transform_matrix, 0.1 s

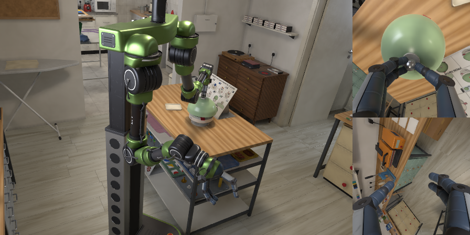R 503 -363 384, 61 -13 -78, -79 0 -62, 72, tips 0 -45 145, 12 44 147, -12 44 147. L 72 822 244, 1 -7 -100, -18 98 -7, 12, tips 0 15 144, 12 -15 146, -12 -14 145. Base. Camera 578 -1159 1093, -30 83 -47, 92 38 9
right matrix: -0.074 -0.785 0.614 0.503 -0.992 -0.005 -0.125 -0.363 0.101 -0.619 -0.779 0.384; gripper: 0.072; thumb: 0.000 -0.045 0.145; index: 0.012 0.044 0.147; middle: -0.012 0.044 0.147
left matrix: -0.983 -0.182 0.011 0.072 -0.183 0.981 -0.066 0.822 0.001 -0.067 -0.998 0.244; gripper: 0.012; thumb: 0.000 0.015 0.144; index: 0.012 -0.015 0.146; middle: -0.012 -0.014 0.145
base: 0.000 0.000 0.000

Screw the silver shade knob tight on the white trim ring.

right matrix: -0.074 -0.785 0.615 0.503 -0.992 -0.003 -0.124 -0.363 0.099 -0.620 -0.779 0.384
left matrix: -0.974 -0.225 0.013 0.072 -0.225 0.972 -0.066 0.821 0.002 -0.068 -0.998 0.245; gripper: 0.000; thumb: 0.000 0.009 0.142; index: 0.012 -0.010 0.145; middle: -0.012 -0.010 0.144
